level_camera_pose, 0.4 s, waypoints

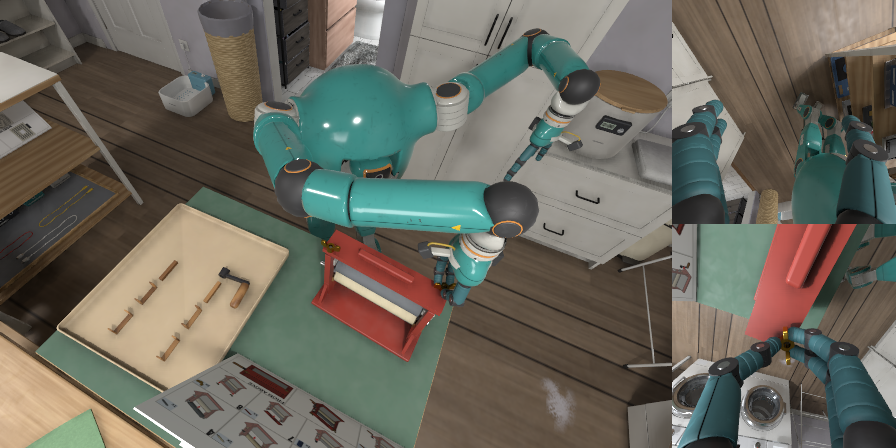R 233 545 255, 0 100 0, 7 0 100, 6, tips 0 -11 145, 12 11 146, -12 12 147. L 553 600 655, 0 100 0, -76 0 -65, 126, tips 0 75 145, 12 -74 147, -12 -74 147. Base. Camera 782, 4 81 58, 100 -5 0
R558636314500600500507500600006t500500500i500500500m500500500 L638650414500600500424500435126t500500500i500500500m500500500 B500500500

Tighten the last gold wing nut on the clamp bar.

R558636314500600500553500585000t500519490i500486494m500483493
